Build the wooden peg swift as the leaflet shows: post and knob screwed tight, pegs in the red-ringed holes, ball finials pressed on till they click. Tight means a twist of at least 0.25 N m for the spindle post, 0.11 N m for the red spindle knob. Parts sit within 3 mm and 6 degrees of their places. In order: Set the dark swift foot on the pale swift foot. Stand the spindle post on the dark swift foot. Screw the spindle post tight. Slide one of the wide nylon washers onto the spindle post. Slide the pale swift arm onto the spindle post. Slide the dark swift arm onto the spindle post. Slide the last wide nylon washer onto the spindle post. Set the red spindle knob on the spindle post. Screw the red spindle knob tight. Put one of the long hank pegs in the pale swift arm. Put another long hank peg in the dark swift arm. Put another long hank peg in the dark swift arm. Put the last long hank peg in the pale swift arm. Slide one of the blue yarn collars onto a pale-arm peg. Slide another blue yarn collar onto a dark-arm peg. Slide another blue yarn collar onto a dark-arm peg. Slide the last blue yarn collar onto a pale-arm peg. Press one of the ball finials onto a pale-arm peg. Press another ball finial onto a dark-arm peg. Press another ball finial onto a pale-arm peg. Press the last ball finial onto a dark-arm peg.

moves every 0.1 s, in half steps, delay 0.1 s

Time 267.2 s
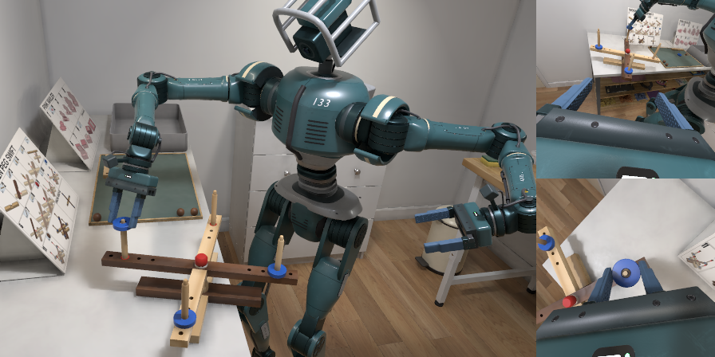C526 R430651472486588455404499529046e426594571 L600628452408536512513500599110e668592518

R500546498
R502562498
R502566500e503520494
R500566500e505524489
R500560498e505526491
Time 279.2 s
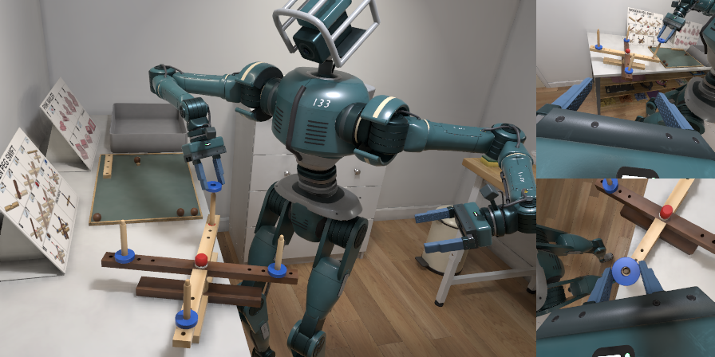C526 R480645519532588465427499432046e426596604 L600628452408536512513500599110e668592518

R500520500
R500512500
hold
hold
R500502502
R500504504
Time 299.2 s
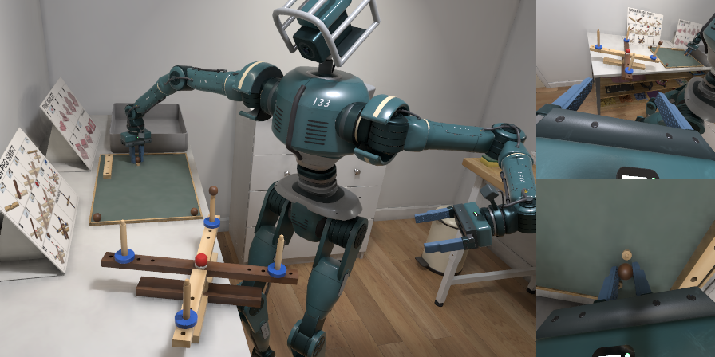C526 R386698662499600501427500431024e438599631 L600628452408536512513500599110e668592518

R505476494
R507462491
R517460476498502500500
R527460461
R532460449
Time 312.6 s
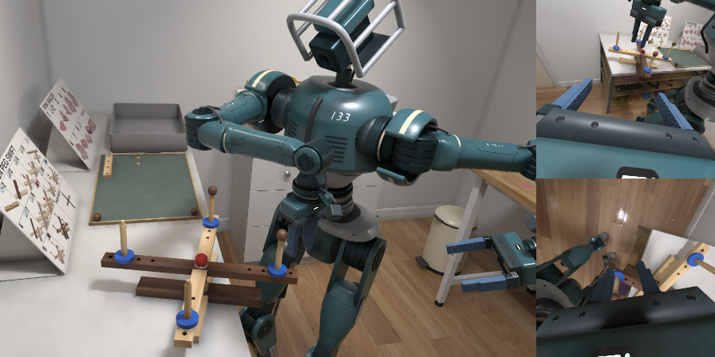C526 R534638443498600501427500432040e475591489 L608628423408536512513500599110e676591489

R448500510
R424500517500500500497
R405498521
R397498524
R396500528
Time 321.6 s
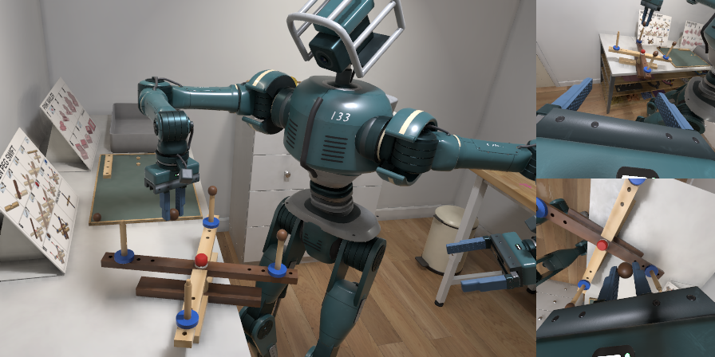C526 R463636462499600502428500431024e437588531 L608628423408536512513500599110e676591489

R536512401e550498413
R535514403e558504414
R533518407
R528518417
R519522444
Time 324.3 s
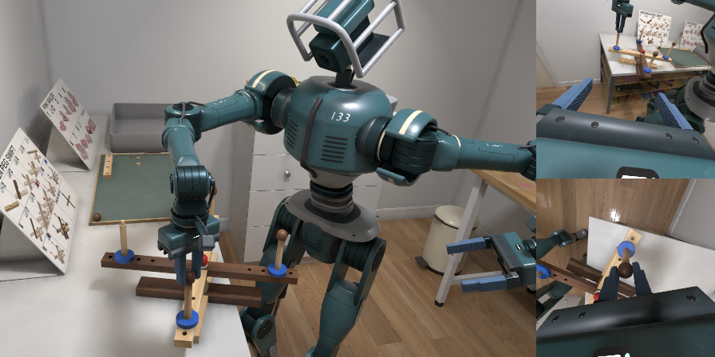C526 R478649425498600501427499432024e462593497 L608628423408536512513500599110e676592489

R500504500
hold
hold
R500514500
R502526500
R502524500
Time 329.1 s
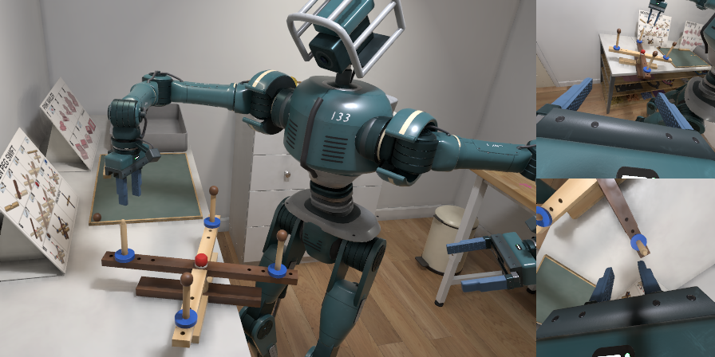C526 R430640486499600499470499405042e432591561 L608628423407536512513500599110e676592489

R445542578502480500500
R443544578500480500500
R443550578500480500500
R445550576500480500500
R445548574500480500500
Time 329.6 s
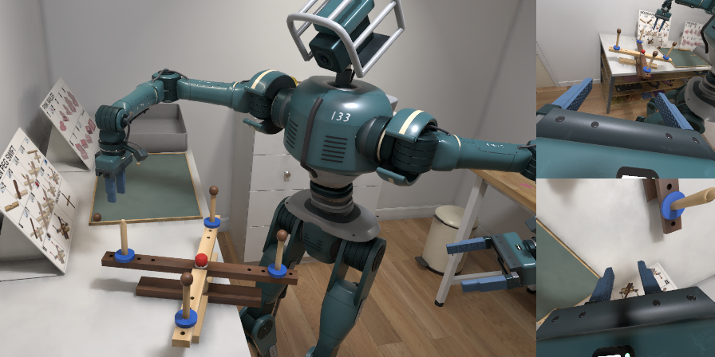C526 R413654510499600499490499401042e436594583 L608628423407536512513500599110e676592489

R441548574500482500500
R441550576500482500500
R441550576500480502500
R441550576500480502500
R445550576500480500500
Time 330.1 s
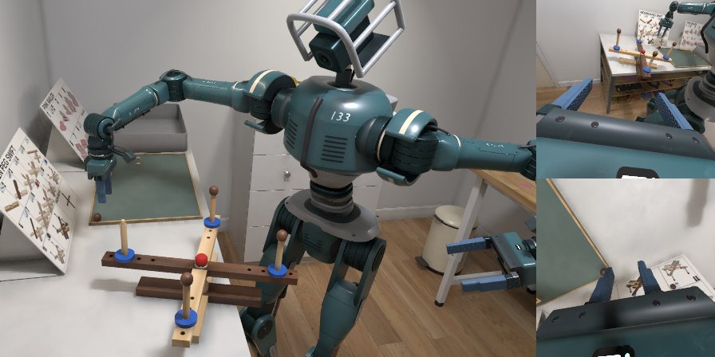C526 R397667530499600499508499400042e440596591 L608628423407536512513500599110e676592489

R447548574502480500500
R452548567502482502500
R469546545500488502500
R483540522500494500500
R493522507
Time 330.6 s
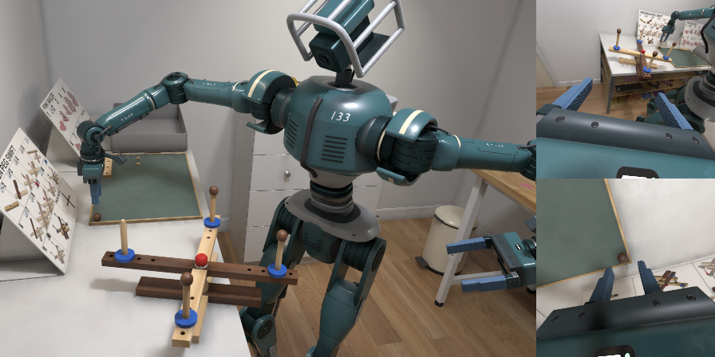C526 R386681547499600499523499403042e440598591 L608628423408536512513500599110e676592489

hold
hold
R500500500
hold
R498512500
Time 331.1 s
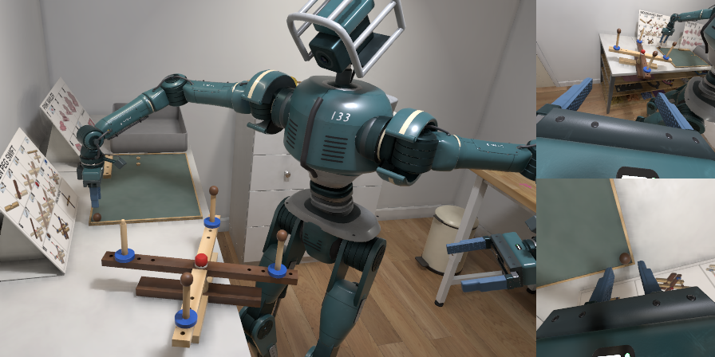C526 R385682548499600499523500403042e440599591 L608628423408536512513500599110e676591489

R498534504
R498552504
R498558502e495514477
R500550500
R500534500
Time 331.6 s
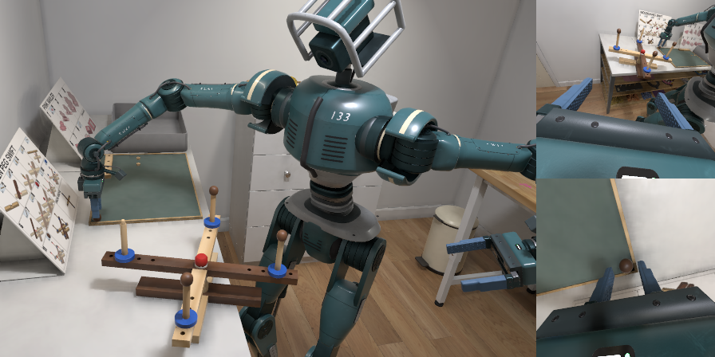C526 R385694548499600499523500403042e438602587 L608628423408536512513500599110e676591489

R500522500
hold
hold
hold
R500496500
R500492500
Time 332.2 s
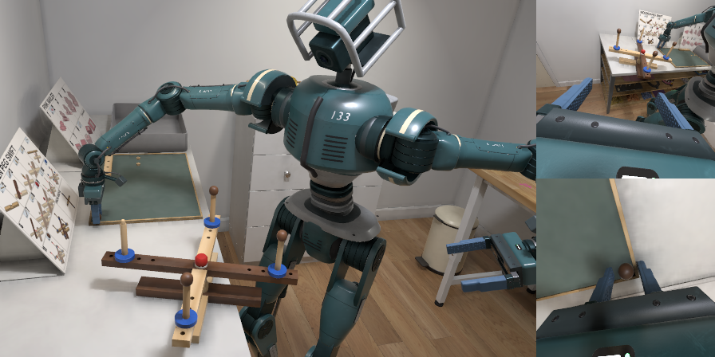C526 R385697548499600499523500403042e438604584 L608628423408536512513500599110e676591489

hold
hold
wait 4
R502500500
hold
hold
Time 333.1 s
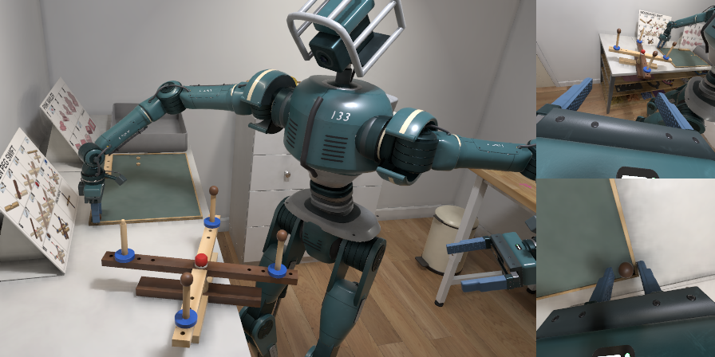C526 R385696548499600499523500403042e438603585 L608628423408536512513500599110e676591489

hold
R500500500500500500460
R500500500500500500460
R500500500500500500460
hold
hold
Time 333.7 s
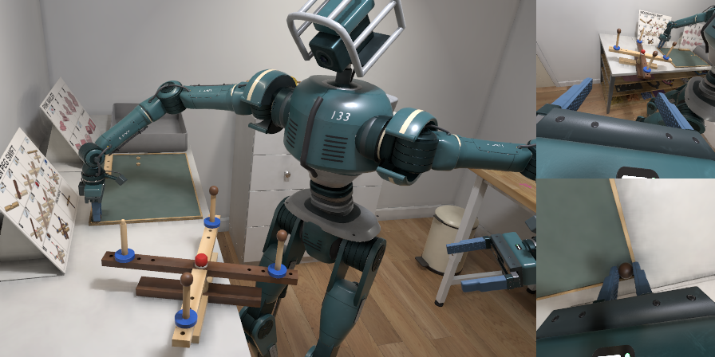C526 R385696548499600499523500403025e438603585 L608628423408536512513500599110e676591489

hold
R500486500
R500462496
R508440483
R520426462
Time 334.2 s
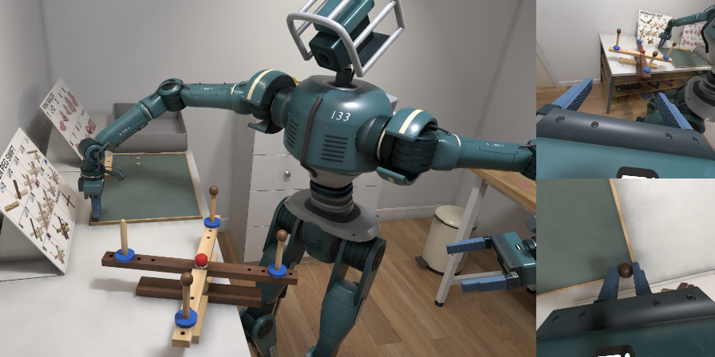C526 R386689546499600499523499403024e439600588 L608628423408536512513500599110e676591489

R530420447500500500500
R533420437
R536424434
R536426432
R536426432
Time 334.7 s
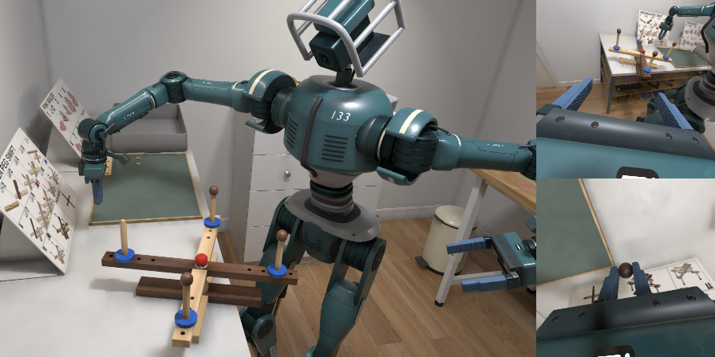C526 R395668530498600499523500403024e439596589 L608628423408536512513500599110e676591489

R536426432
R536428432
R540430428e484484460
R543434426e485480456
R541438424
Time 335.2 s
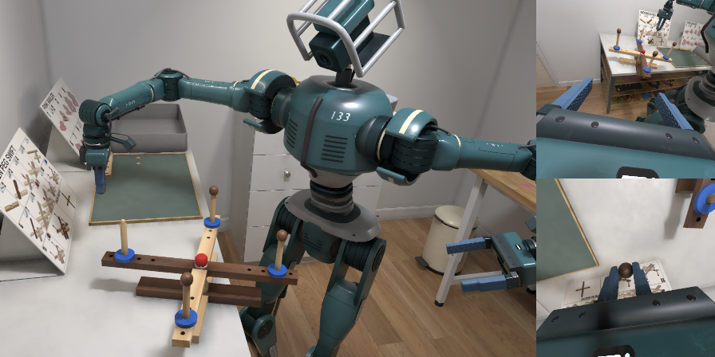C526 R405648511498600499523500403024e435592579 L608628423408536512513500599110e676591489

R543450420
R548464413
R553480409
R555490408
R553498409
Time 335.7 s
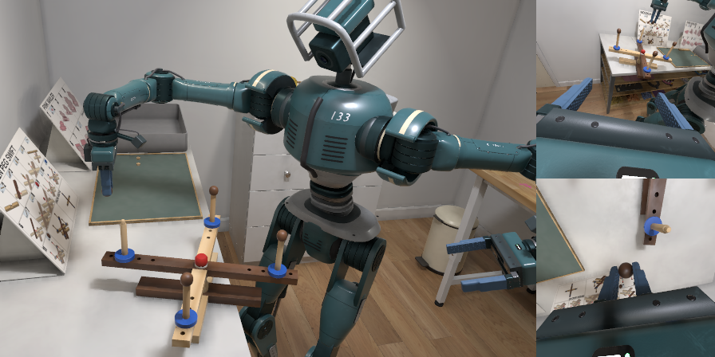C526 R419639487499600500523500403024e432590560 L608628423408536512513500599110e676591489

R546502415
R536510432
R523522458
R512524481
hold
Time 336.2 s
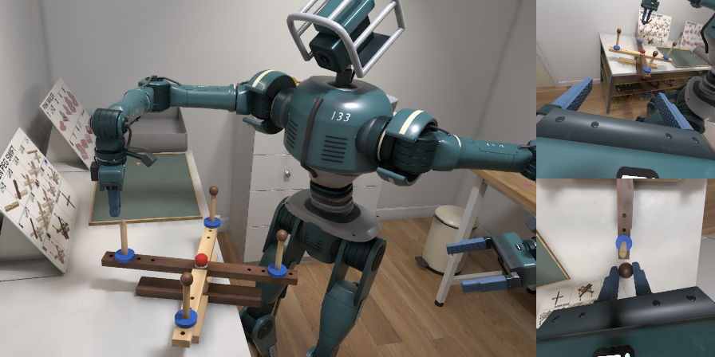C526 R427643472499600499523500403024e433592546 L608628423408536512513500599110e676591489

hold
hold
hold
R498500500
hold
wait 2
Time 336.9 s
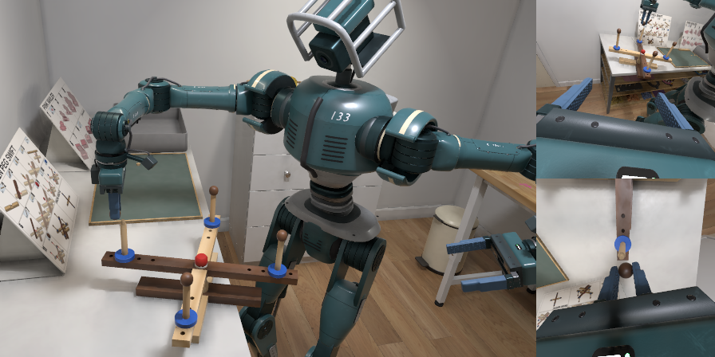C526 R427643472499600499523499403024e433592546 L608628423408536512513500599110e676591489

R513498508e497494508
R524500515500500498500e496494516
R519506512
R507512505
hold
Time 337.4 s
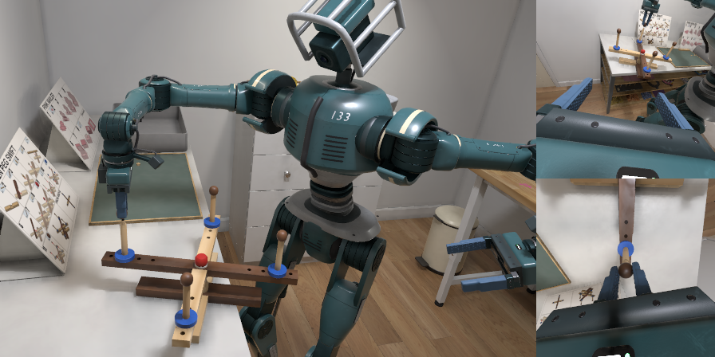C526 R430644474499600499523499403024e433591548 L608628423407536512513500599110e676591489

hold
hold
R500502500500498500500
R500506500
R500510500
R500514500
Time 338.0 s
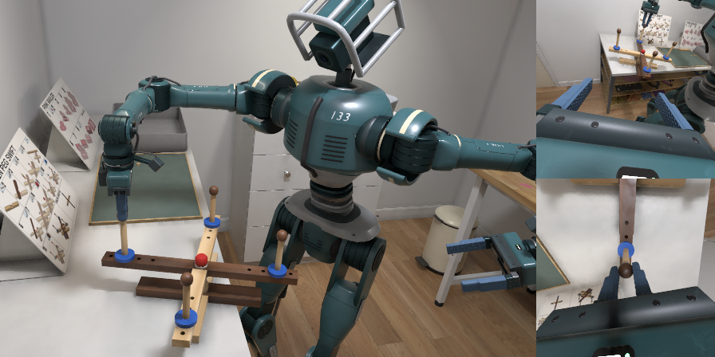C526 R430645474500600499524499403024e433592548 L608628423408536512513500599110e676591489

R500516500
R500514500
R500508500500500502500
hold
hold
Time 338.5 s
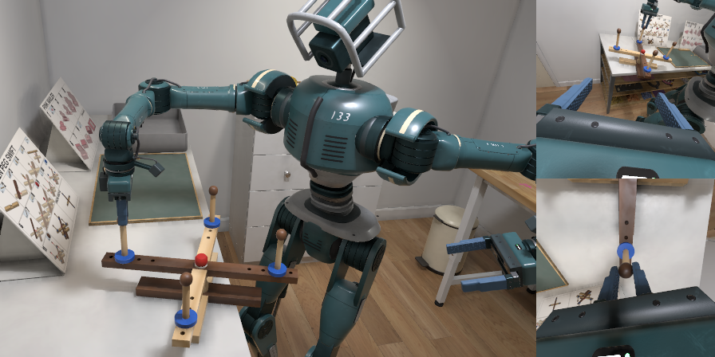C526 R430648474499600499524499403024e433593548 L608628423408536512513500599110e676591489

hold
R500514500
R500526500
R500524500
R500518500
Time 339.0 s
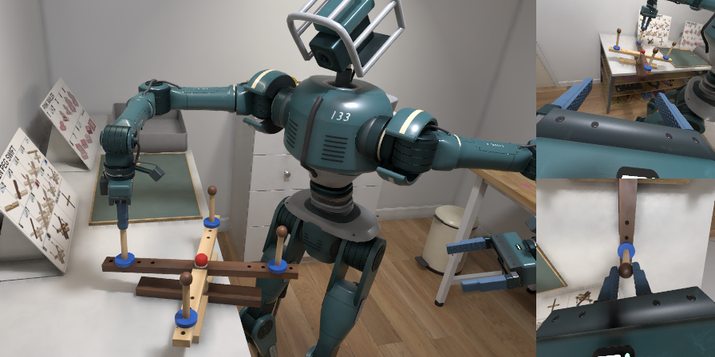C526 R430651473499600499524499403024e433594548 L608628423407536512513500599110e676591489

hold
hold
R500514502502500498500
hold
hold
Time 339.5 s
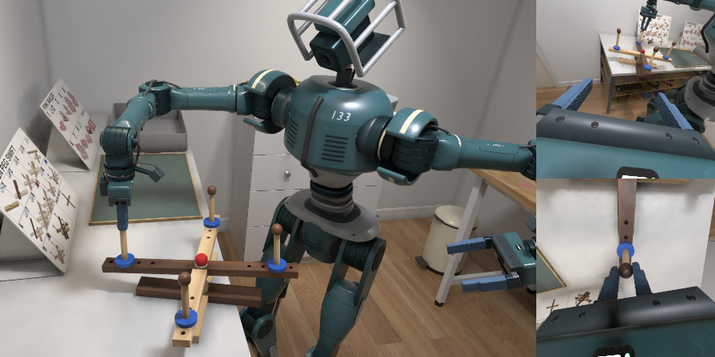C526 R430651473499600499524499403024e433594548 L608628423407536512513500599110e676591489

hold
R502502502
R502488502
R500478502
R500472502
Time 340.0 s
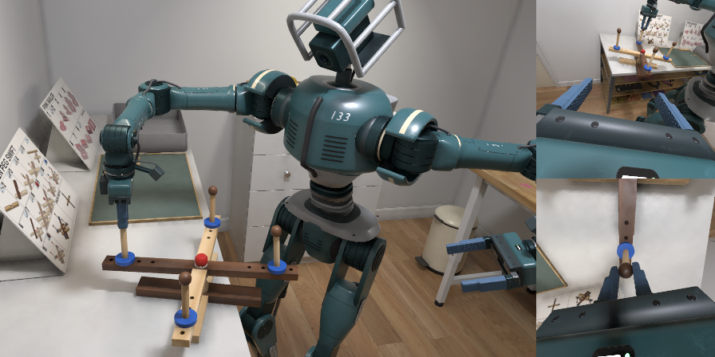C526 R430650474499600499524500403024e433594548 L608628423408536512513500599110e676591489

R500480502
R500492500
hold
hold
hold
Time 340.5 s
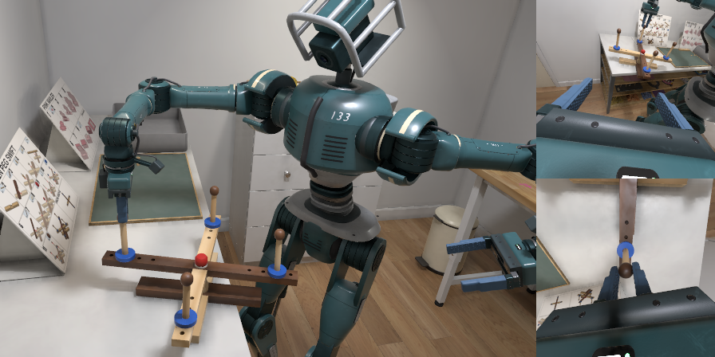C526 R430646474499600499524500403024e433592548 L608628423408536512513500599110e676591489

hold
hold
hold
hold
hold
R500508498
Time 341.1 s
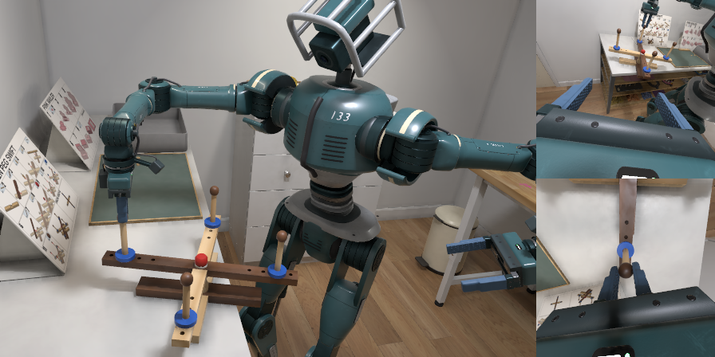C526 R430646474499600499524500403024e433592548 L608628423408536512513500599110e676591489

R498516496
hold
hold
R500500500
hold
R500502500500500500516
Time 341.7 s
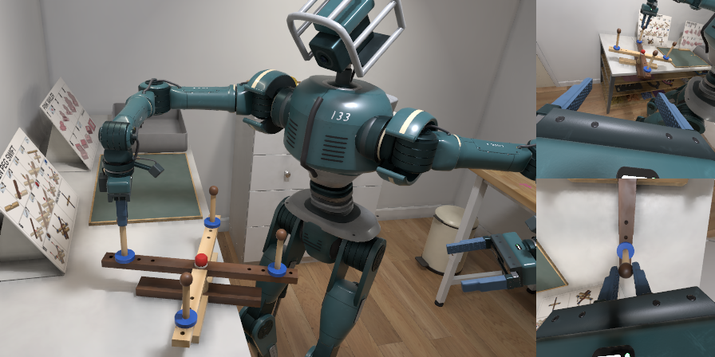C526 R430648473499600499524500403024e433593548 L608628423407536512513500599110e676591489

hold
hold
hold
R500496502
R497474506
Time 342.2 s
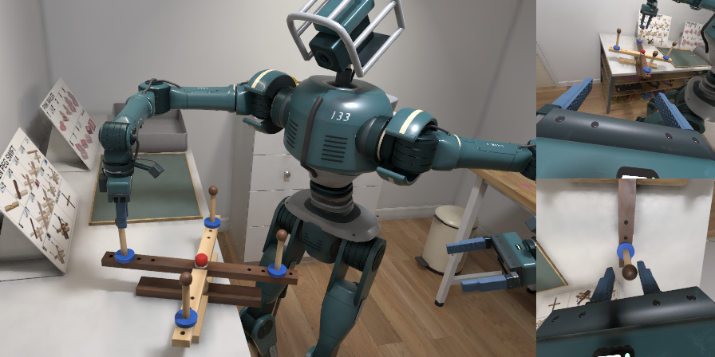C526 R430649473499600499524500403040e433593548 L608628423408536512513500599110e676591489

R494454513
R491452539
R486460569
R480466590
R478470600
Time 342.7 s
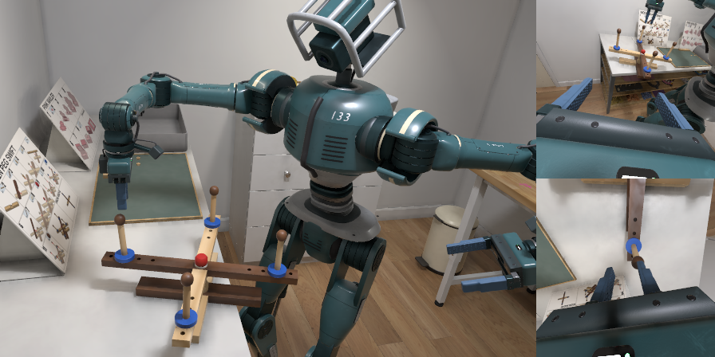C526 R428639482499600499524499403040e432590556 L608628423407536513513500599110e676591489

R480472602
R481476594
R483482575
R488488551
R493494525
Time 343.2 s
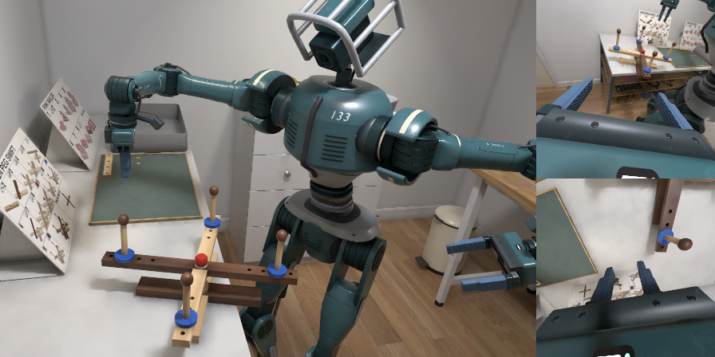C526 R423632507499600499524499403040e435589580 L608628423407536512513500599110e676591489

R497498508
hold
hold
hold
hold
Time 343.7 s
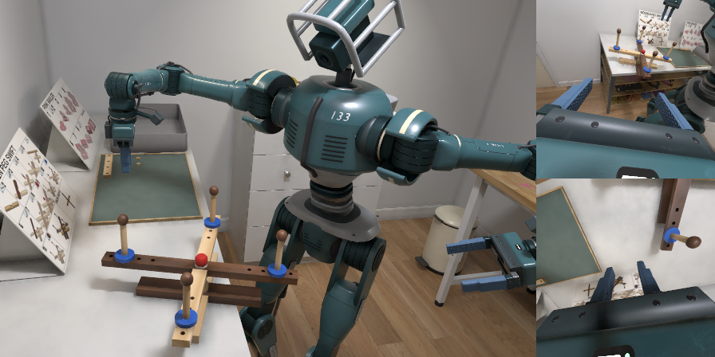C526 R422631510499600499524500403040e436589583 L608628423408536512513500599110e676591489

hold
hold
hold
hold
hold
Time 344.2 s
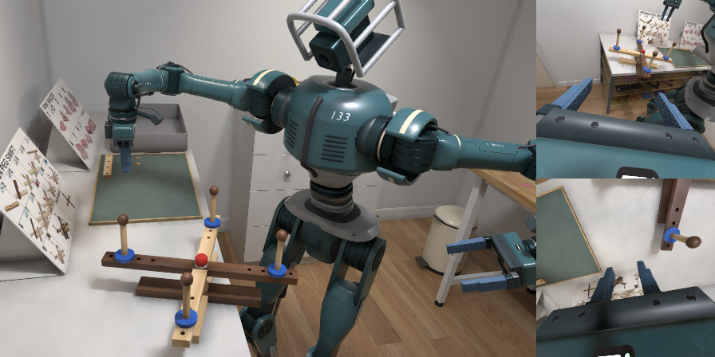C526 R422631510499600499524500403040e436589583 L608628423408536512513500599110e676591489

done
